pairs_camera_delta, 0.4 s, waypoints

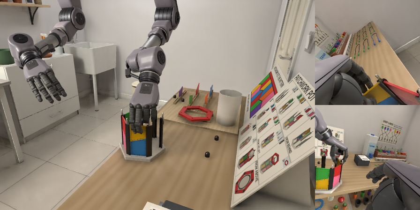R -330 -38 695, 44 83 34, 44 13 -89, 96, tips 15 -12 123, 26 105 124, 5 106 125, -16 106 122, -40 102 103. L -56 68 625, -3 95 30, 19 -29 94, 17, tips 15 -30 124, 22 -63 125, 5 -62 125, -11 -40 63, -27 -38 57. Base. Camera 426, 2 -92 -39

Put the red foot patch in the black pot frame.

R: thumb thumb_x=+0 thumb_y=+0 thumb_z=+0 index index_x=+0 index_y=+0 index_z=+0 middle middle_x=+0 middle_y=+0 middle_z=+0 ring ring_x=+0 ring_y=+0 ring_z=+0 | L: position x=+0 y=-2 z=-1 grip=+1 thumb thumb_x=+0 thumb_y=+0 thumb_z=+0 index index_x=+0 index_y=+0 index_z=+0 middle middle_x=+0 middle_y=+0 middle_z=+0 ring ring_x=+0 ring_y=-1 ring_z=+2 little little_x=+0 little_y=+0 little_z=+1 | base forward=+0 left=+0 turn_left=+0.0
